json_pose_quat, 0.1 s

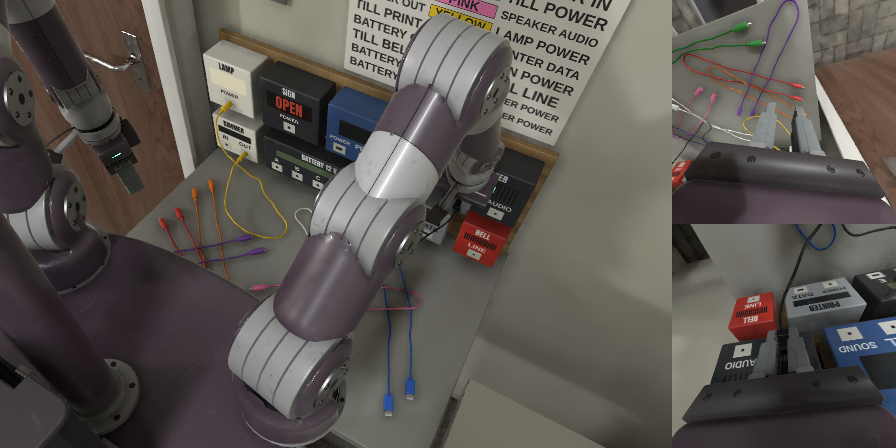R 550 -251 197, 38 0 -92, -1 100 0, 16. L 272 286 207, 12 -6 -99, 43 90 0, 25. Base. Camera -130 -312 896, 57 26 -78, 48 -88 6
{"right": {"position": [0.550, -0.251, 0.197], "rotation": [0.196, -0.004, 0.981, 0.002], "gripper": 0.016}, "left": {"position": [0.272, 0.286, 0.207], "rotation": [0.067, 0.218, 0.973, -0.015], "gripper": 0.025}, "base": [0.000, 0.000, 0.000]}

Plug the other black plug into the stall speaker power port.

{"right": {"position": [0.549, -0.250, 0.197], "rotation": [0.191, -0.004, 0.982, 0.001], "gripper": 0.031}, "left": {"position": [0.271, 0.274, 0.204], "rotation": [0.067, 0.252, 0.965, -0.022]}}
